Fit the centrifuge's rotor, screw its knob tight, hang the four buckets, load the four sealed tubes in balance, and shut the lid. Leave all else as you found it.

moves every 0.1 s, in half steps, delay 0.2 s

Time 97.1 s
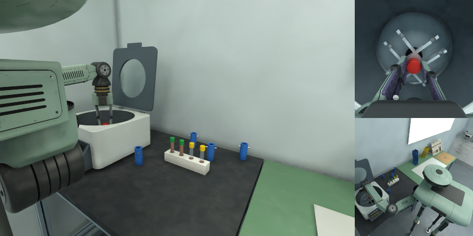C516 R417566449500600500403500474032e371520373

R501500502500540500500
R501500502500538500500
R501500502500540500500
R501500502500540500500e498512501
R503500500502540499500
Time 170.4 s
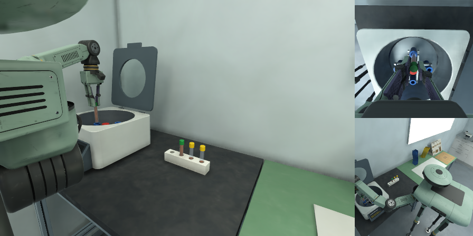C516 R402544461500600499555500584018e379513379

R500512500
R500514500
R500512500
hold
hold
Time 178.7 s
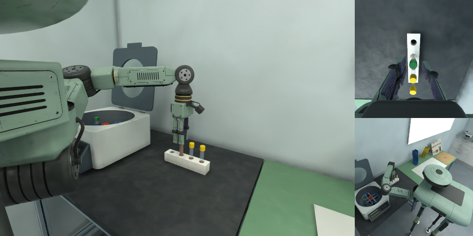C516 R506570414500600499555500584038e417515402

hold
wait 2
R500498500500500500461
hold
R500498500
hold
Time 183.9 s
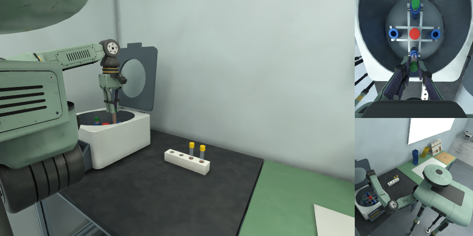C516 R431546440500600500555500584018e376511374

R498512501
hold
hold
hold
R500508500
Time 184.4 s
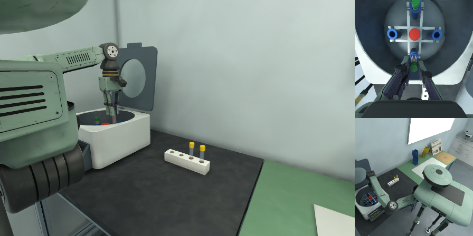C516 R431548440500600500555500584018e375512374

R500518500
R498524501
R500522503
R501522502
R503522500
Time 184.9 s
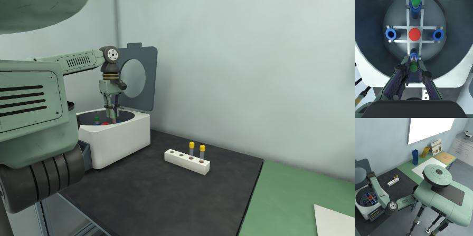C516 R431552440500600500555500584018e374514374

R503520500
R500518500
R498518501
R497520500
R499522498
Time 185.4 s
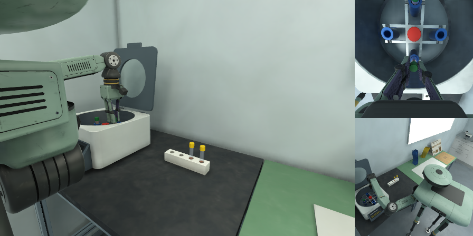C516 R431557440500600500555500584018e373516374

R499522498
R500514500
hold
hold
hold
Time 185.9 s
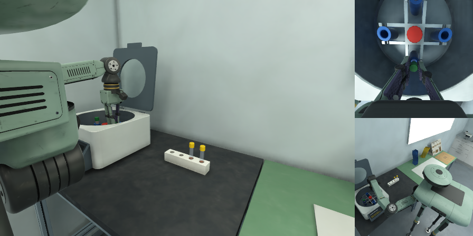C516 R431561440500600500555500584018e372518374

R500500500500500500520
hold
hold
hold
hold
hold
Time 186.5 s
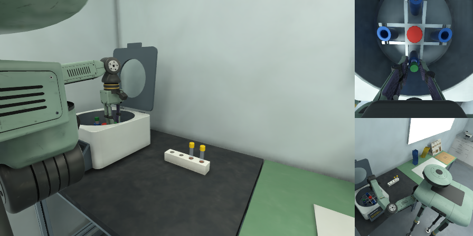C516 R431561440500600500555500584038e372518374

hold
hold
R500484500
R500466500
R505448496
R514444492
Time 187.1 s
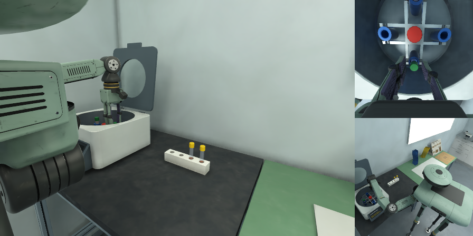C516 R431558440500600500555500584038e373517374

R530450486
R543464484
R561480477
R572492471
R575498466
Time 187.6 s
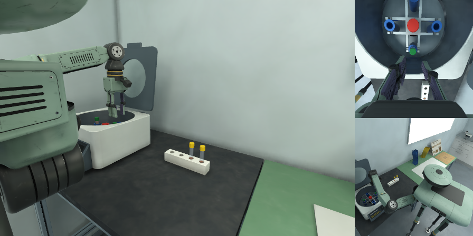C516 R442547436500600500555500584038e378510376

R575498466
R573498470
R574500474
R577504475
R580506472
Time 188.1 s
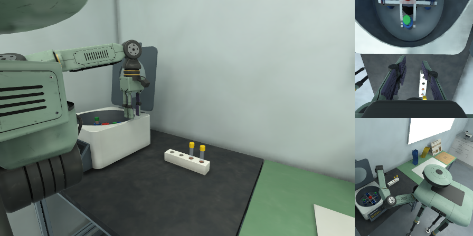C516 R461547428500600500555500584038e385507381

R582508471
R582508471e548484526
R580508472e551494529
R577506475e554516539
R580506475e557518539
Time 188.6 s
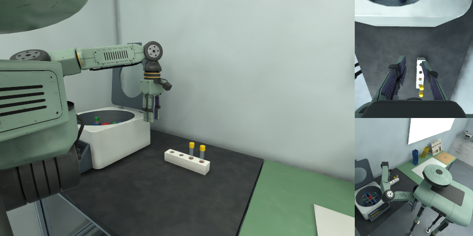C516 R480548421499600500555500584038e398504389

R579506473
R579506473
R580508475
R574514477
R565522476
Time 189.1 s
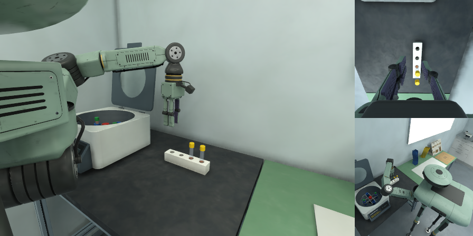C516 R503551414499600500555500584038e414505397

R555536477
R547548478e536532523
R530550484e523548525
R517538489e512540518
R508522494
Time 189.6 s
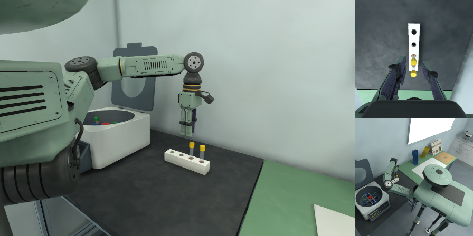C516 R515561409500600500555500584038e425510402

hold
hold
hold
R499514498
R500530497
R499538498
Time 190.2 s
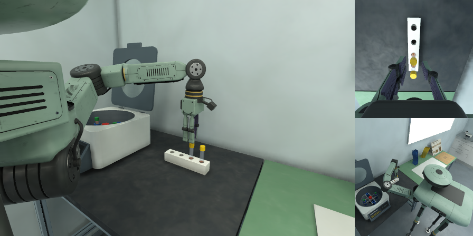C516 R515565408500600500555500584038e426513403

R500534500
R500522500
R499508498
hold
hold
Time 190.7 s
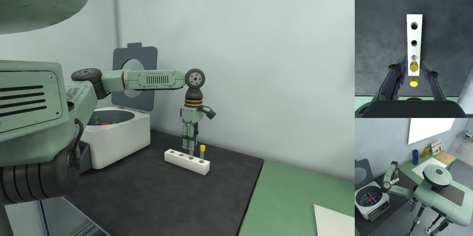C516 R515570408500600500555500584038e425516404

R501500502500500500462
R502500503
hold
hold
hold
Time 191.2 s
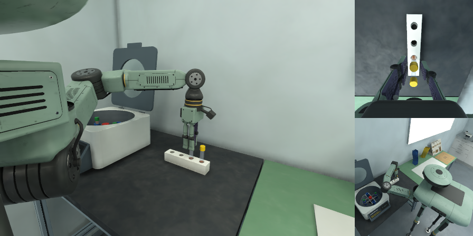C516 R516570408500600500555500584020e426516404

hold
R502484499
R502466499
R502442496
R500428497
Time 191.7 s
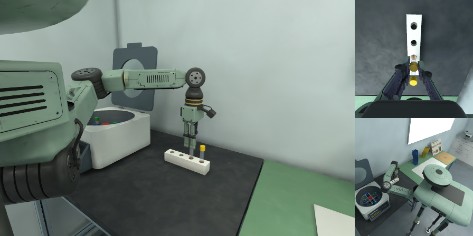C516 R516566408500600500555500584018e426514404

R494424502
R485428510
R472438520
R461444528
R449452533
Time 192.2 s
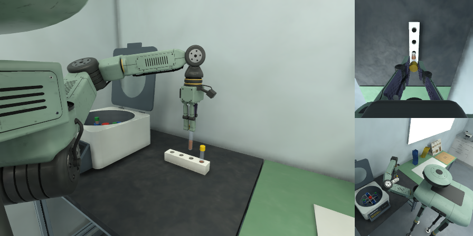C516 R513549410500600500555500584018e425507401

R442456536
R439458536
R440458537
R439460538
R437462540
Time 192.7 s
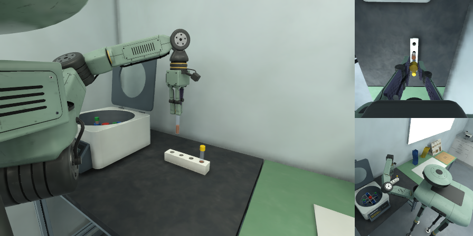C516 R498537419500600500555500584018e415504397

R439468538
R437472540
R435480541
R434486539
R431490539
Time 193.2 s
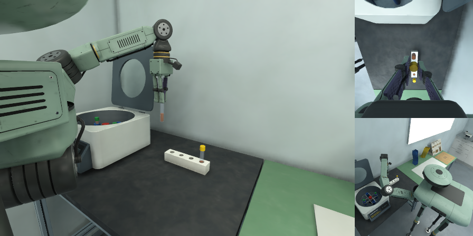C516 R482529429500600500555500584018e407504394

R431492539
R428496542
R428500542
R428500544e475498484
R430498547e480482478
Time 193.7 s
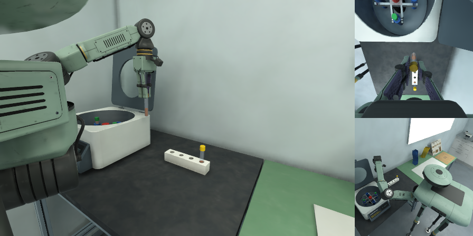C516 R462527440500600500555500584018e399506391

R432494546e485482481
R432494543e488494489
R431498545e491502495
R434502545
R433504548
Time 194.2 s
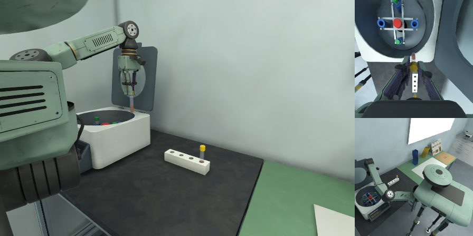C516 R444526452500600500555500584018e395504387

R438506547
R444516539
R452528533
R460544524
R471552518
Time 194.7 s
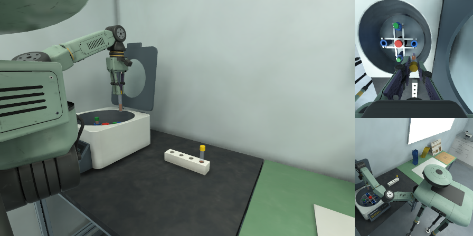C516 R430530462500600500555500584018e395507388

R482552509
R492542503
R497524500
hold
hold
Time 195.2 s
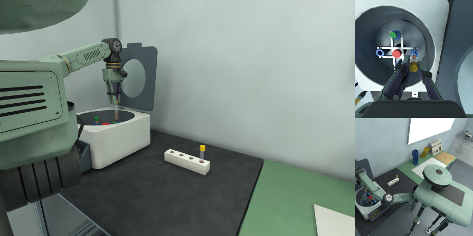C516 R425541464500600500555500584018e390512388

R502498499
hold
R504504502
R507510502
R505514503
R501514502
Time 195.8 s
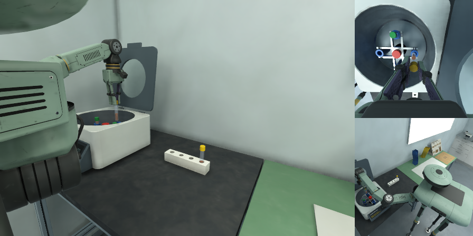C516 R426542465500600500555500584018e390513388

R500514500
R500512500
R500512500
R498512501
R498512501
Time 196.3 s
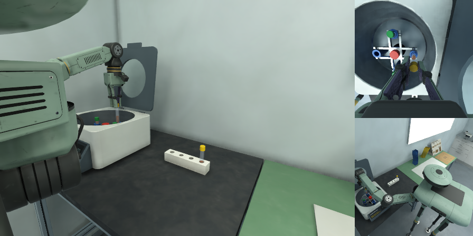C516 R427545465500600500555500584018e389514388

R500512500
hold
hold
hold
R500508500
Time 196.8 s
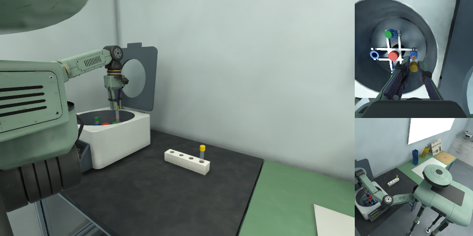C516 R426547465500600500555500584018e388516388

R500518500e495498497
R500524500e494492492
R500522500e495494494
R498520501e495502497
R498520501
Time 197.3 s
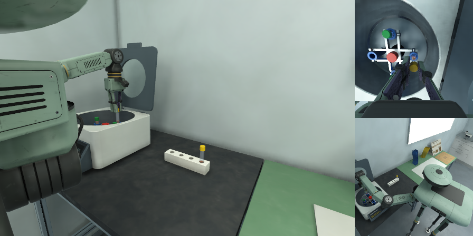C516 R426552465500600500555500584018e388515387

R500522500
R502522499
R501524502
R500524503
R500522500
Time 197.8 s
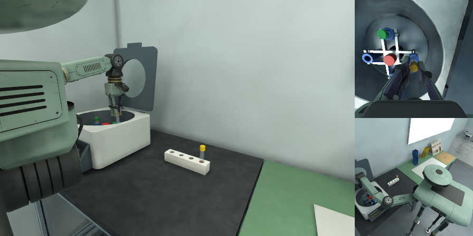C516 R426557465500600500555500584018e386517387

R500520500
R500512500
hold
hold
R500500500500502500520
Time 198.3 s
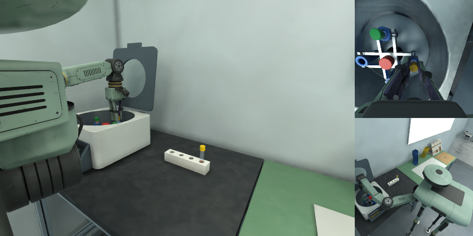C516 R426561465500600500555500584018e385519387

hold
hold
hold
hold
hold
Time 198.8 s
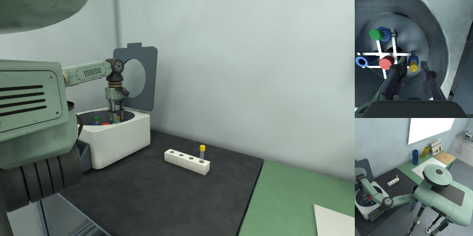C516 R426561465500600500556500583038e385519387

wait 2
R500484500
R500466500
R508448497
R514440492
R525448480
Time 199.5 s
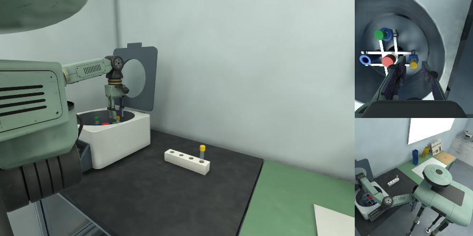C516 R427555465500600500556500583038e387516387

R534460468
R546478458
R557488452
R565496446
R568498444
